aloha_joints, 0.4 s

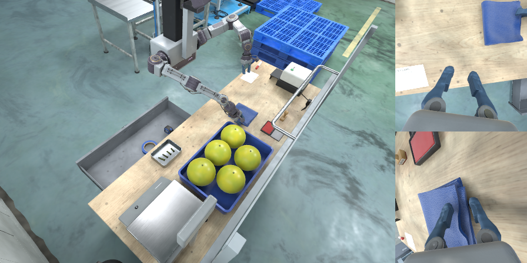R joints 83 -11 43 24 17 -28 -13, 600 11 930, 42 44 -79, 3 -88 -47, 30. L joints 130 59 61 106 71 -12 -63, 426 294 1097, 32 -12 -94, -35 -94 0, 27. Torso joints 551. Base. Camera 928 -1012 2069, -34 52 -79, 78 62 7
[2.271, 1.022, 1.063, 1.857, 1.247, -0.210, -1.091, 0.37, 1.454, -0.185, 0.749, 0.414, 0.293, -0.489, -0.236, 0.42, 0.551, 0.000, 0.000, 0.000]

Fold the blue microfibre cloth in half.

[2.271, 1.023, 1.063, 1.857, 1.247, -0.210, -1.092, 0.37, 1.452, -0.236, 0.722, 0.351, 0.301, -0.525, -0.203, 0.42, 0.551, 0.000, 0.000, 0.000]
